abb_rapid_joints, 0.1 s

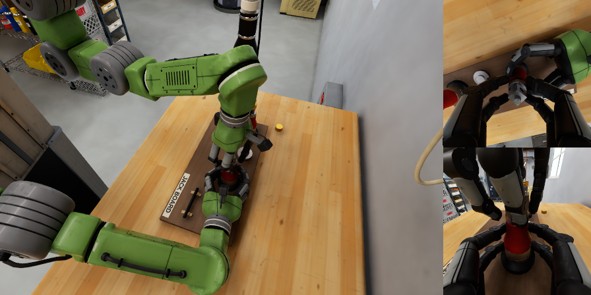R joints 2 -22 89 3 112 -101 12, 484 34 64, 9 98 -18, 100 -9 0, 28, tips 19 -21 146, 18 23 146, -18 30 146, -18 -28 146. L joints -22 -12 95 29 121 147 -161, 484 38 118, 0 0 -100, -55 -84 0, 25, tips 18 20 147, 18 -21 147, -18 -21 146, -18 21 147. Torso joints 791. Base. Camera 488 -290 589, -5 61 -79, 99 11 2
T_ROB_R: MoveAbsJ [2.1,-21.9,88.7,3.4,112.4,-100.9,11.9], vmax, fine, tool0;
T_ROB_R: g_MoveTo 27.6;
T_ROB_R: Set_thumb [18.5,-21.1,146.1];
T_ROB_R: Set_index [18.4,22.5,146.2];
T_ROB_R: Set_middle [-18.4,29.8,146.1];
T_ROB_R: Set_ring [-18.4,-28.5,145.9];
T_ROB_L: MoveAbsJ [-21.7,-11.9,95.2,29.0,120.6,147.0,-160.8], vmax, fine, tool0;
T_ROB_L: g_MoveTo 25.1;
T_ROB_L: Set_thumb [18.2,20.4,146.7];
T_ROB_L: Set_index [18.4,-20.6,146.6];
T_ROB_L: Set_middle [-18.4,-21.0,146.4];
T_ROB_L: Set_ring [-18.4,20.7,146.7];
Set_torso [791.1];
Set_base [0.0,0.0,0.0];

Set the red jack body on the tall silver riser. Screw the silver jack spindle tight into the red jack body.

T_ROB_R: MoveAbsJ [2.1,-21.3,87.8,3.2,112.6,-100.9,11.3], vmax, fine, tool0;
T_ROB_R: g_MoveTo 12.5;
T_ROB_R: Set_thumb [18.5,-12.1,143.1];
T_ROB_R: Set_index [18.4,9.5,142.2];
T_ROB_R: Set_middle [-18.4,17.7,143.9];
T_ROB_R: Set_ring [-18.4,-16.5,142.9];
T_ROB_L: MoveAbsJ [-21.7,-11.9,94.8,28.9,121.2,146.2,-160.1], vmax, fine, tool0;
T_ROB_L: g_MoveTo 24.7;
T_ROB_L: Set_thumb [18.5,20.8,147.0];
T_ROB_L: Set_index [18.4,-20.9,146.4];
T_ROB_L: Set_middle [-18.4,-20.9,146.5];
T_ROB_L: Set_ring [-18.4,20.4,146.5];
Set_torso [793.6];
Set_base [0.0,-0.1,0.0];
